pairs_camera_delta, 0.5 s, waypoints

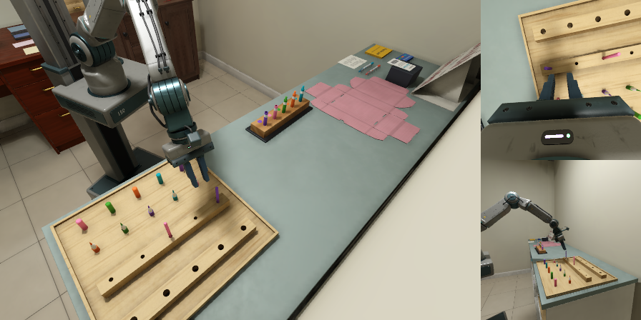R -106 51 654, 21 85 48, -80 43 -41, 22. Camera 657, 2 -68 -73

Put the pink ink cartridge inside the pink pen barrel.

position x=-67 y=+71 z=-64 rotation rx=-0.2 ry=+4.1 rz=+4.8
